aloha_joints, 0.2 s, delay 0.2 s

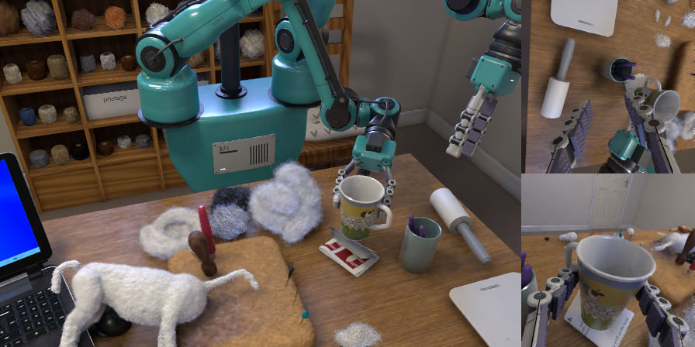R joints -56 56 154 -74 94 91, 523 119 122, 76 -59 -28, -62 -79 0, 74. L joints 23 21 115 21 90 -1, 551 303 240, 13 -33 -93, 35 -87 36, 46. Torso joints 92. Camera 1139 -282 704, -77 25 -58, 30 95 0
[0.404, 0.374, 2.003, 0.365, 1.575, -0.019, 0.40, -0.982, 0.969, 2.681, -1.284, 1.641, 1.593, 0.64, 0.092]

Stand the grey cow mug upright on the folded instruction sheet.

[0.405, 0.374, 2.004, 0.365, 1.576, -0.020, 0.40, -0.945, 1.056, 2.772, -1.284, 1.608, 1.584, 0.55, 0.092]
